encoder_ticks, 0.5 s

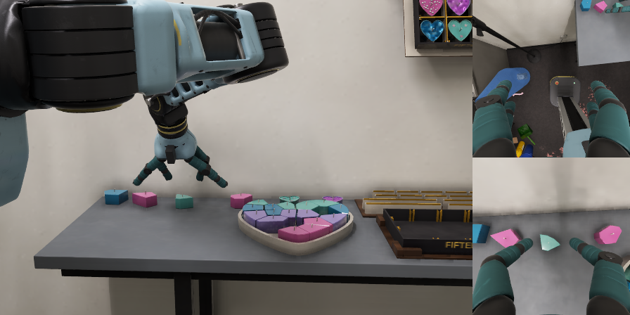R joints 93 29 -110 77 -105 55 -37, 647 -145 915, 45 3 -89, 7 -100 0, 53, tips 19 -34 131, 19 34 131, -19 92 115, -19 -92 115. L joints 128 60 -78 126 -58 110 -18, 323 201 1214, 20 0 -98, 0 -100 0, 112, tips 19 66 131, 19 -66 131, -19 -66 131, -19 66 131. Torso joints 705. Base. Camera -357 -456 1197, 96 18 -22, 19 -98 -1
3110,2374,799,2921,854,2671,1622,53,19,-34,131,19,34,131,-19,92,115,-19,-92,115,3500,2736,1165,3477,1393,3295,1844,112,19,66,131,19,-66,131,-19,-66,131,-19,66,131,705,0,0,2048

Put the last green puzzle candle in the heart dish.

3064,2386,876,2820,1018,2603,1138,40,19,-28,131,19,27,131,-19,47,131,-19,-44,131,3500,2736,1165,3477,1393,3295,1843,112,19,66,131,19,-66,131,-19,-66,131,-19,66,131,705,0,0,2048
